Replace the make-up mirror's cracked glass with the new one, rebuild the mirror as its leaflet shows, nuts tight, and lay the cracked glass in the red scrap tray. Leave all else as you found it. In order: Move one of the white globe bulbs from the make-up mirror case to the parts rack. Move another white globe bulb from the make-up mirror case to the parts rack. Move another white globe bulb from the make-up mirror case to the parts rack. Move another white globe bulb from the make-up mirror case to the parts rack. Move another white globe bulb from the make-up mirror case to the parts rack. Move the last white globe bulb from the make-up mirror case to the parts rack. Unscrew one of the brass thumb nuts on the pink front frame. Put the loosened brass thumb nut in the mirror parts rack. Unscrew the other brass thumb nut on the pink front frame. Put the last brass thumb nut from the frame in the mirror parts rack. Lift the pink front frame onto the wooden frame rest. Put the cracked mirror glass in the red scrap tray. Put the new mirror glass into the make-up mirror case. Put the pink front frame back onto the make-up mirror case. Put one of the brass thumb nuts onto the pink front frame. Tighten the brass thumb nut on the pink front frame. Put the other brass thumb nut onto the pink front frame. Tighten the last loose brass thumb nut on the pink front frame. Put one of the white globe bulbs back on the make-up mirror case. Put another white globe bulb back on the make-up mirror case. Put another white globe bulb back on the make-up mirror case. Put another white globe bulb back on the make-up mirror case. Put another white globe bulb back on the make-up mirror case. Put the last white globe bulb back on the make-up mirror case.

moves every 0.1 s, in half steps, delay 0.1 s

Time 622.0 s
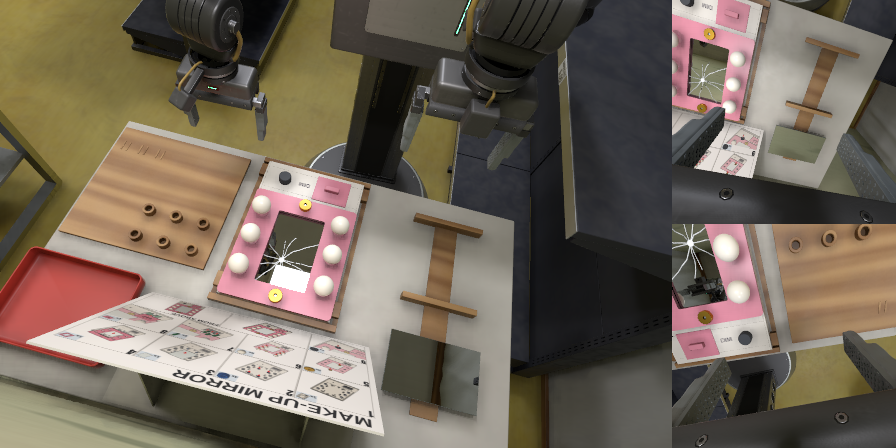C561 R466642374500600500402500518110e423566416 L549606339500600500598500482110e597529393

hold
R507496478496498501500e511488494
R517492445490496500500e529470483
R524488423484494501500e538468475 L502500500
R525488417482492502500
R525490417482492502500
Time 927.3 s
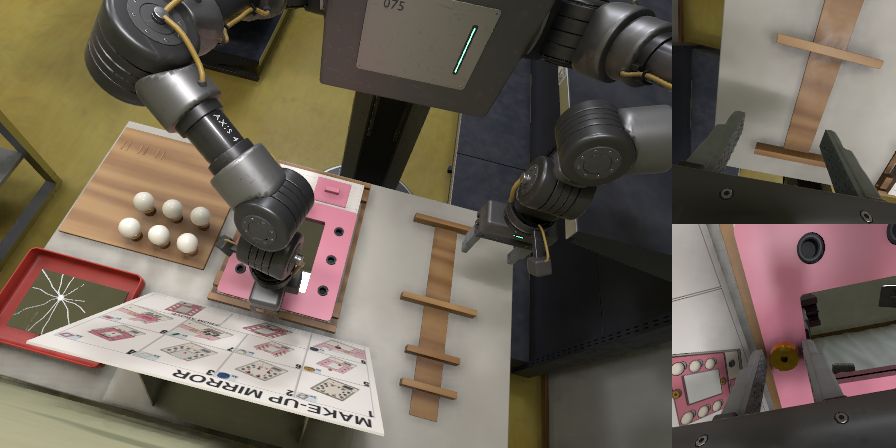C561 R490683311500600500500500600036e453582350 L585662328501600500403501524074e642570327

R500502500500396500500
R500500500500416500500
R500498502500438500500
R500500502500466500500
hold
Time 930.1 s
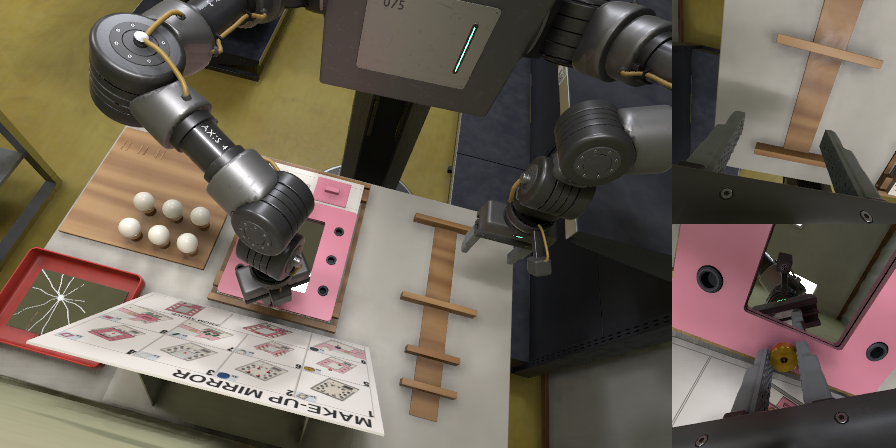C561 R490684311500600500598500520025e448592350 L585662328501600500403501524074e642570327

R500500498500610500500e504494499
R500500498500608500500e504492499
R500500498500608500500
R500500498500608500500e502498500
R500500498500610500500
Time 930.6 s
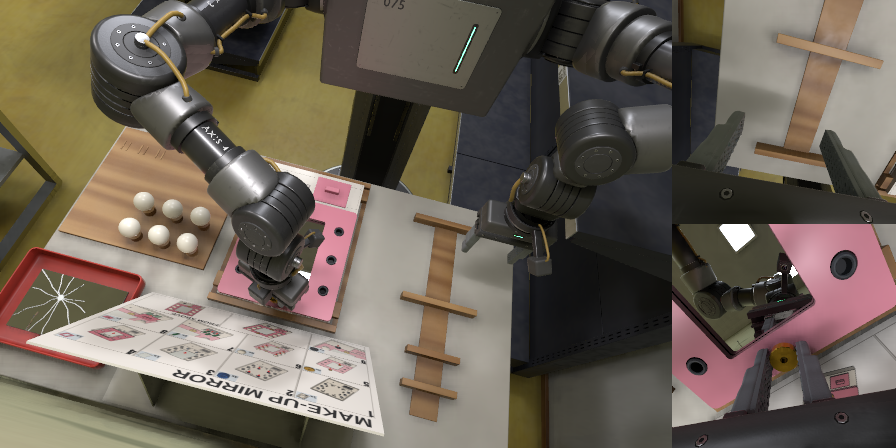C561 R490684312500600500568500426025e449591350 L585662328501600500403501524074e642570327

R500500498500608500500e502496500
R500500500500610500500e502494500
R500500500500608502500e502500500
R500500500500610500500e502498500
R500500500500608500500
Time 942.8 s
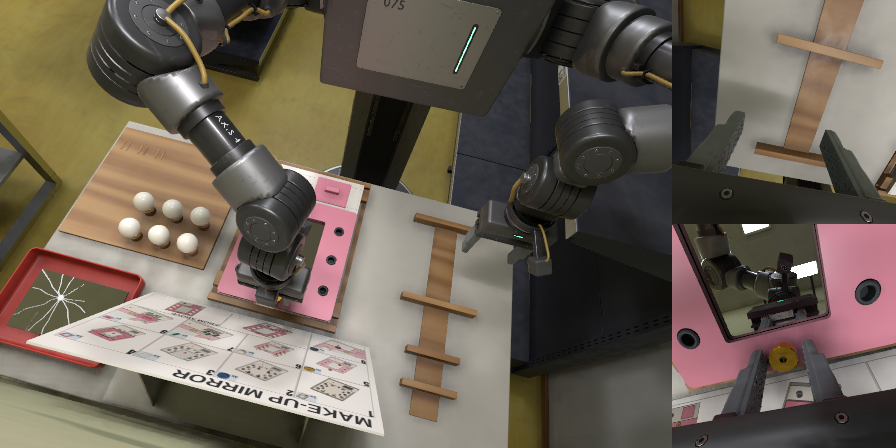C561 R490684311500600500600500493036e453582350 L585662328501600500403501524074e642570327

R500500498500392500500e498504500
R500500500500392500500
R500500502500392500500e496504501
R500498502500392500500
R500500500500392500500e496502501
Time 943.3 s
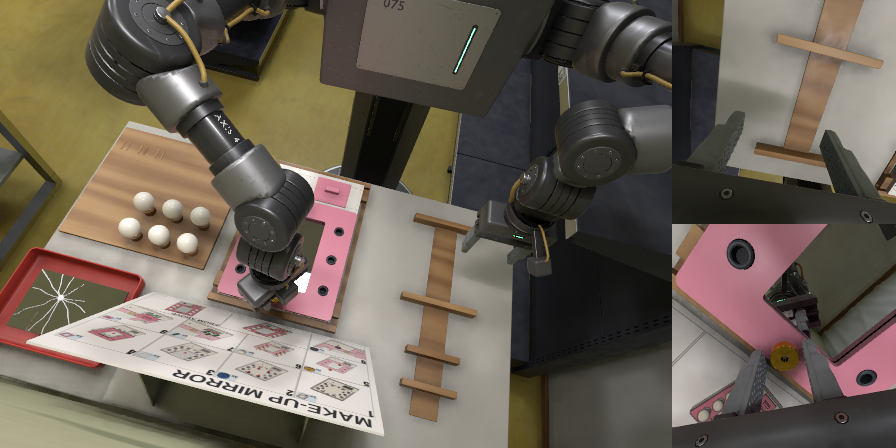C561 R490684311500600500557500582036e453582350 L585662328501600500403501524074e642570327

R500498500500392500500
R500500500500392500500e496504501
R500500500500392500500
R498500500500396500500
R500498500500416500500
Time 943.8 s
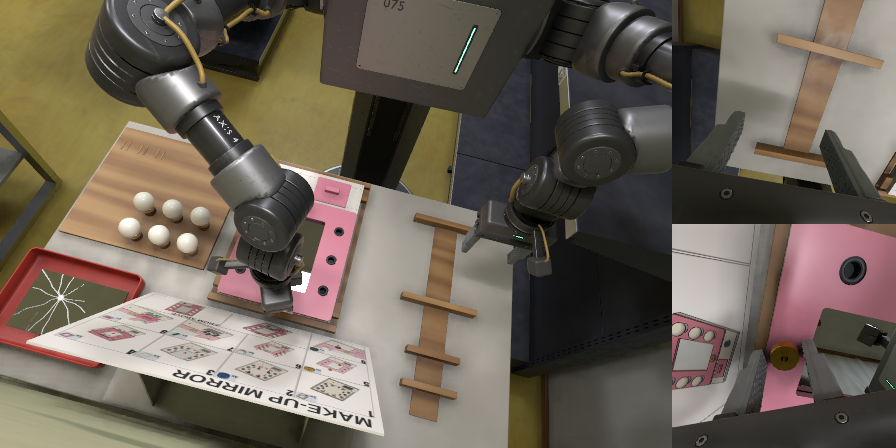C561 R490684311500600500460500592036e454581350 L585662328501600500403501524074e642570327

R502500502500438500500
R502500500500466500500
hold
hold
hold
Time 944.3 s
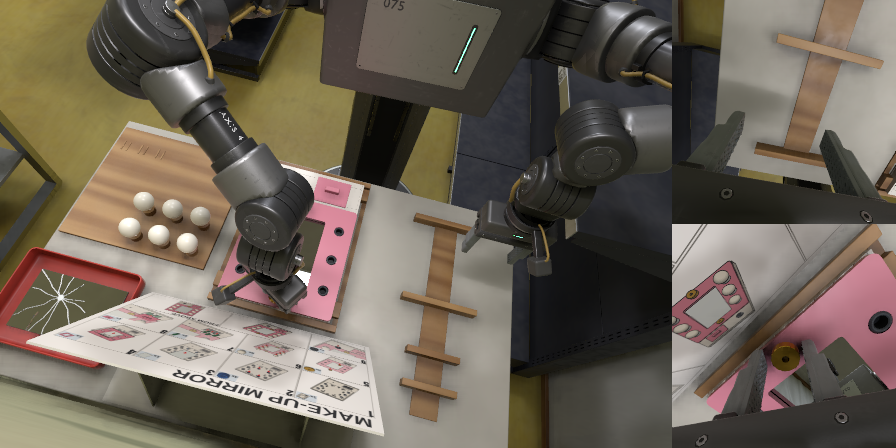C561 R490684311500600500429500570036e455579350 L585662328501600500403501524074e642570327

R500500502500500500464
hold
hold
hold
hold
hold
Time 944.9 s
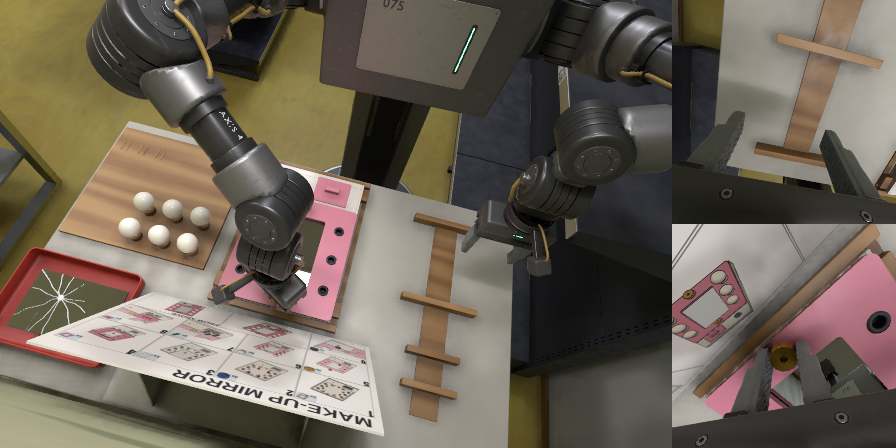C561 R490684312500600500429500570024e455579350 L585662328501600500403501524074e642570327

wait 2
R500500498500522500500
R500500498500550500500
R500500498500578500500
R500500498500598500500
R500500498500608500500
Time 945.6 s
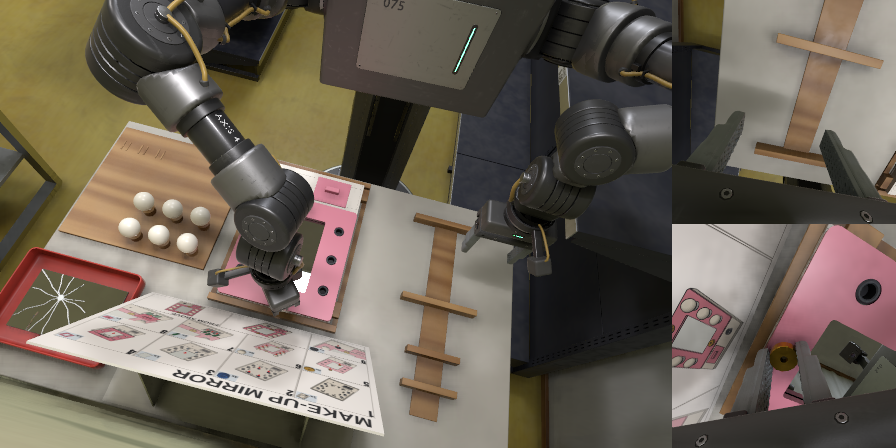C561 R490684311500600500473500596024e453583350 L585662328501600500403501524074e642570327

R500500498500610500500
R500500498500610500500
R500500500500610500500e490516500
R500500500500610500500
R500498500500610500500
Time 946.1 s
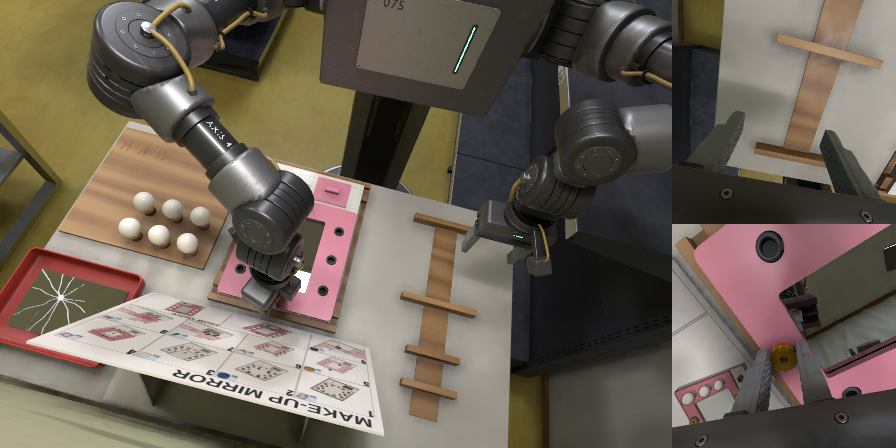C561 R490684311500600500569500573024e450588350 L585662328501600500403501524074e642570327

R500500500500610500500
R500500500500608500500e496514499
R500500498500610500500e502500500
R500500498500608500500
R500500498500608500500e502498500
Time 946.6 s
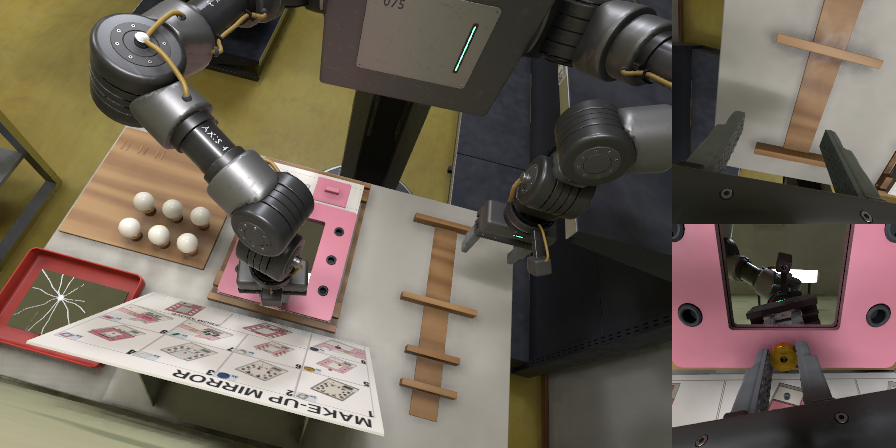C561 R490684311500600500598500479024e449592350 L585662328501600500403501524074e642570327

R502500500500608500500
R502500500500610500500e504498499
R502500500500610500500e504496499
R502500500500608500500e502500500
R500500500500608500500e504498499
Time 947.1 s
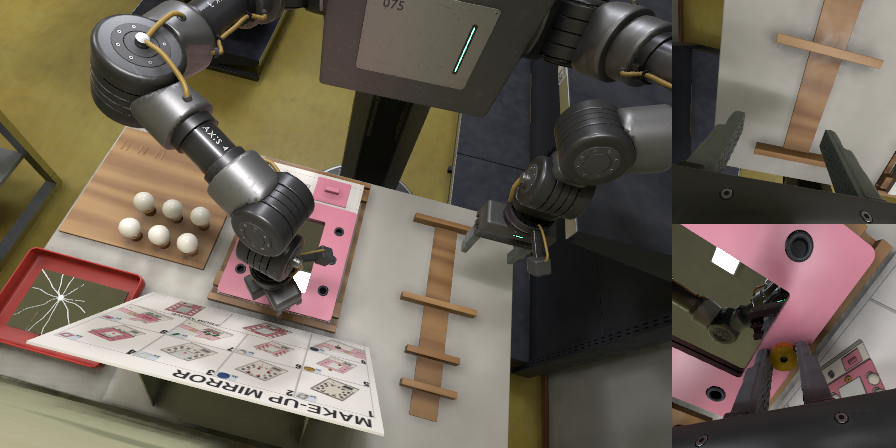C561 R490684311500600500532500405024e449591350 L585662328501600500403501524074e642570327

R500500500500608500500
R500500500500608500500e502498498
R500500500500608500500
R502500500500608500500e502498500
R500500500500610500500e502496502
